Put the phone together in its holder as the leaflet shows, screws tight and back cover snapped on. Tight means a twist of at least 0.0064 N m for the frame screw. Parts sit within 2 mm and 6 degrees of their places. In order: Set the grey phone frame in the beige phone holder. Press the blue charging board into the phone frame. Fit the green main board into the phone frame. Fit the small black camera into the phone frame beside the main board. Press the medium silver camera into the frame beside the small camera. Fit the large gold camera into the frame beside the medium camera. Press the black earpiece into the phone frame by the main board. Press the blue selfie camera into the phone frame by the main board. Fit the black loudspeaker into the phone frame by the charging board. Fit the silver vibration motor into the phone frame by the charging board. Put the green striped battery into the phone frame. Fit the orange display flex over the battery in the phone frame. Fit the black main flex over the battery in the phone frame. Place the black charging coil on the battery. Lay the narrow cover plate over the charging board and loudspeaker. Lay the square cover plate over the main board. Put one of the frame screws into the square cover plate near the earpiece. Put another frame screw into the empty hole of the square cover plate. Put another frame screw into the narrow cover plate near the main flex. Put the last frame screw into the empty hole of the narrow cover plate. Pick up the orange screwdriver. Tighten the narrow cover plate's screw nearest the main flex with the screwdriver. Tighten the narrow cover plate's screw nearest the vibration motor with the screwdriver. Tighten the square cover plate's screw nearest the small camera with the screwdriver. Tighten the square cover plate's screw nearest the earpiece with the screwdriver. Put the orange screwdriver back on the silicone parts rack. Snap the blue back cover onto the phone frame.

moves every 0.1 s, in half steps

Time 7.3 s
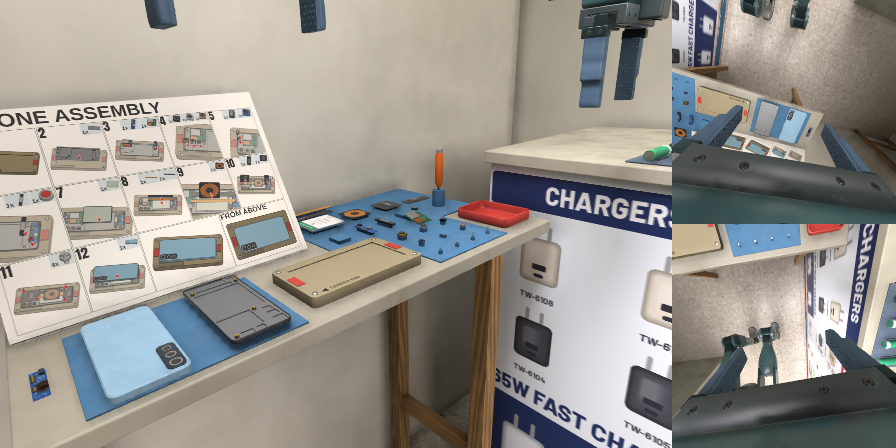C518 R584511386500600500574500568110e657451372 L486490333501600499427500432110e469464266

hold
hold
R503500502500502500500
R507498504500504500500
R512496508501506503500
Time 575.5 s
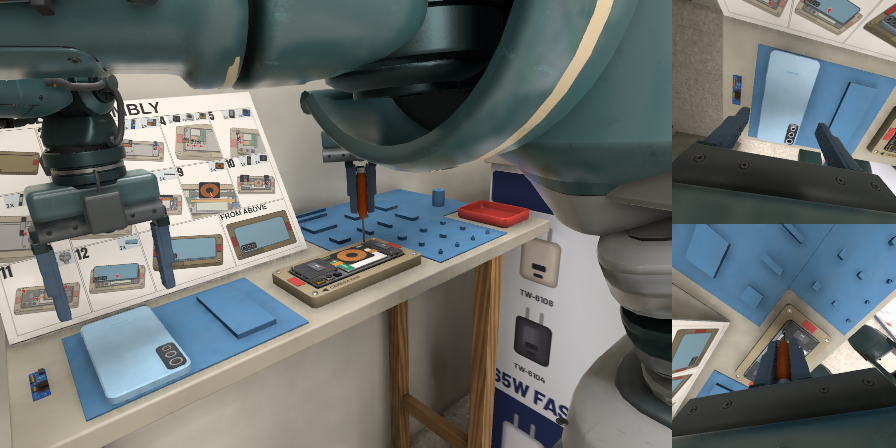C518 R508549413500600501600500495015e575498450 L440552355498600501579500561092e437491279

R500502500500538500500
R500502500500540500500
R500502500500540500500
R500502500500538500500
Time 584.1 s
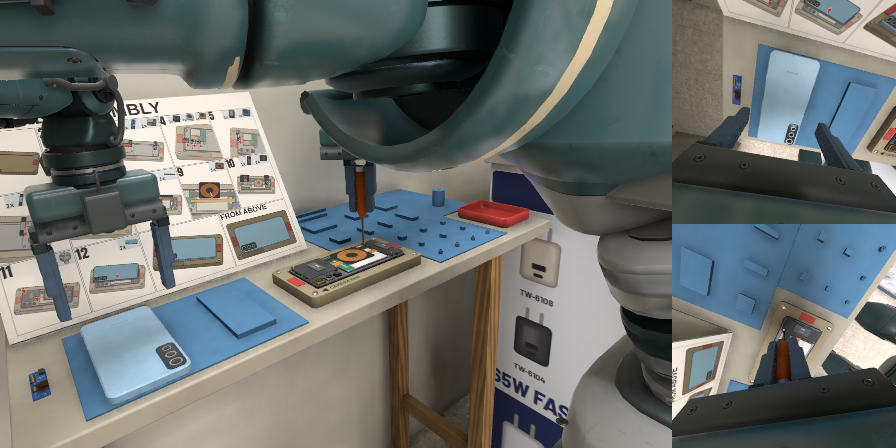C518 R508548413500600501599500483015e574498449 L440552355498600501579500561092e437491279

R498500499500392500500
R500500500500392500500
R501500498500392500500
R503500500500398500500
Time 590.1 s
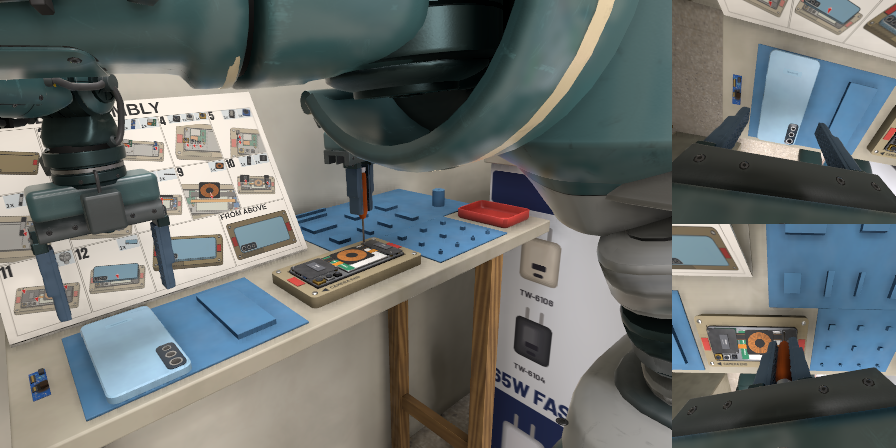C518 R509549413500600500562500579015e575497450 L440552354498600501579500561092e437491279

hold
R498500499
hold
hold
R501502498
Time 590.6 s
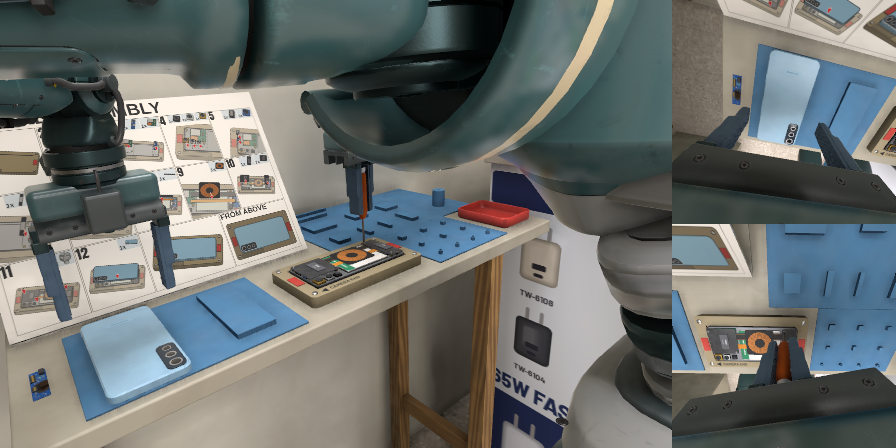C518 R509549413500600500562500579015e574497449 L440552355498600501579501561092e437491279

hold
R501500498
R500500500
R502500501
hold
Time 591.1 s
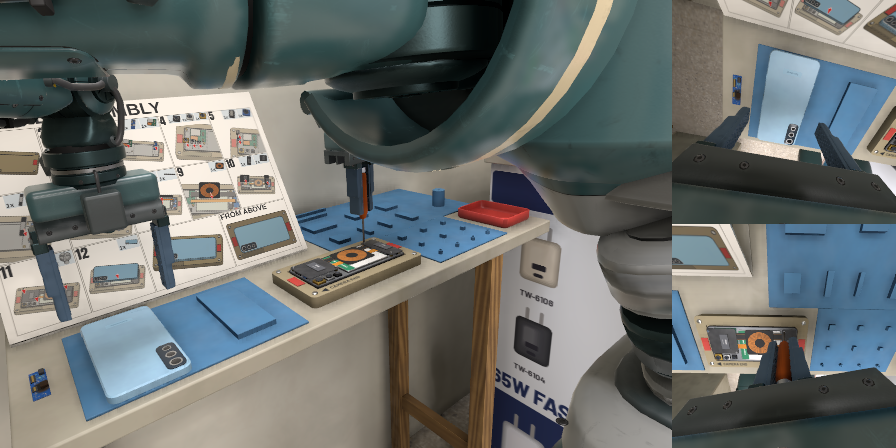C518 R509549413499600500562500579015e575497450 L440552355499600501579500561092e437491279

R500502503
R499502502
hold
hold
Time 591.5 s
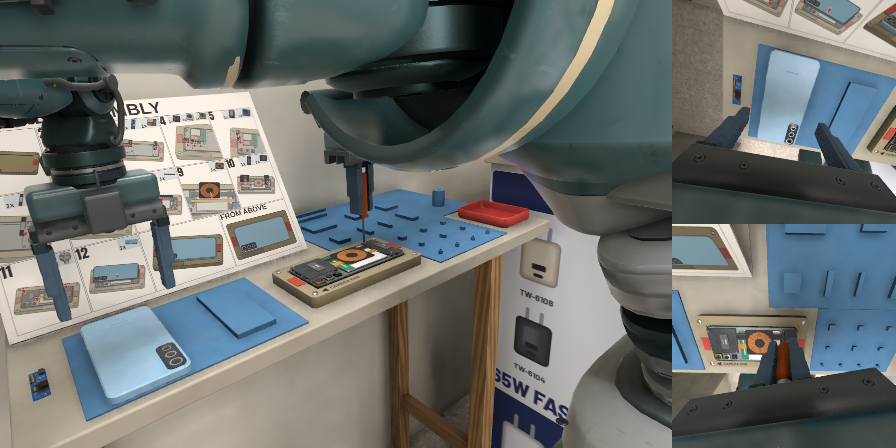C518 R509549413500600500562500579015e575497450 L440552355498600501579500561092e437491279

R497502500
hold
R497500500
R498500499
hold
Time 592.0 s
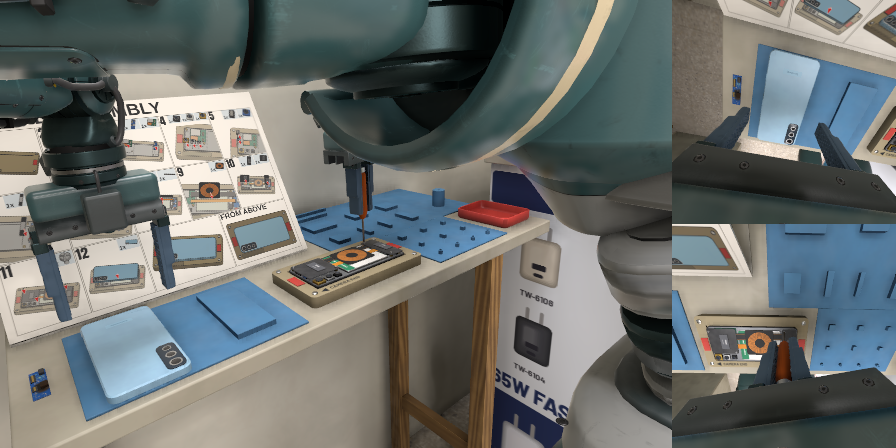C518 R509549413500600500562500579015e574497449 L440552355498600501579501561092e437491279

R500500497
hold
R501500498
hold
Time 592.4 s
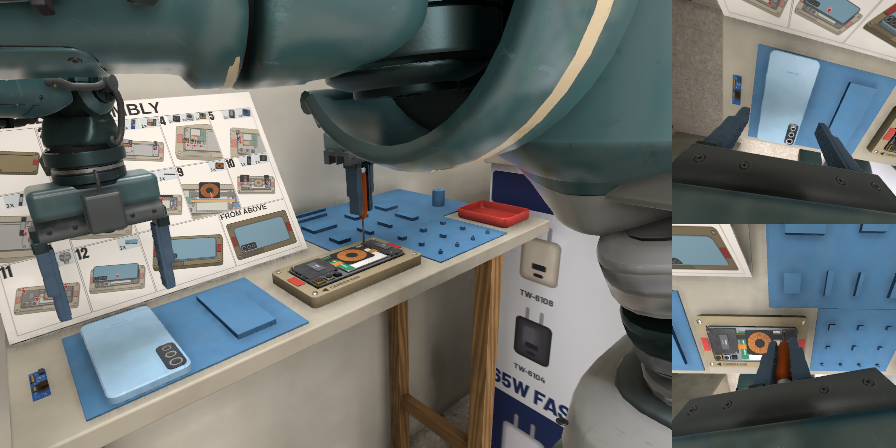C518 R509549413500600501562500579015e574497449 L440552355498600501579501561092e437491279

R500502500
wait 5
R500500500
hold
hold
hold
hold
R500502500
hold
hold
hold
hold
R500502500500508500500
